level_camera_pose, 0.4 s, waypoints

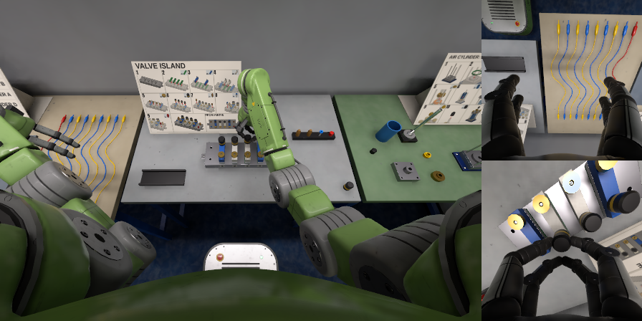R 38 656 464, 0 100 0, -87 0 49, 21, tips 18 -18 146, 18 19 145, -18 5 145, -18 -5 145. L -573 508 304, 0 100 0, -100 0 0, 126, tips 18 74 147, 18 -74 147, -18 -74 147, -18 74 147. Base. Head 0 62. Camera 760, 0 88 47, 100 0 0
R510664366500600500413500549021t500500500i500500500m500500500r500500500 L357627326500600500400500500126t500500500i500500500m500500500r500500500 B500500500 E500500

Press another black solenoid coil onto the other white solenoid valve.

R509666366500600500413500549006t500516493i500477491m500479488r500521488
